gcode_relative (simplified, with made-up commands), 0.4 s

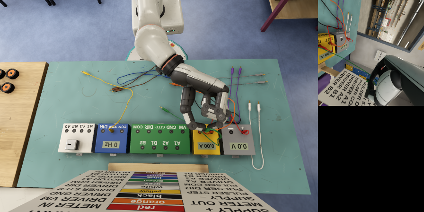R 829 142 314, 95 0 -33, 1 100 1, 0, tips 25 55 154, 26 79 156, 10 64 89, -15 61 80, -31 60 72. Base. Camera 896 23 774, -32 -2 -95, 7 100 -5

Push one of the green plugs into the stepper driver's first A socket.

G91 G1 X2.4 Y2.3 Z0.9 A0.3 B0.0 C-0.1 S0.2
M100 (thumb) -0.5 -4.4 3.2
M100 (index) -0.6 5.4 3.2
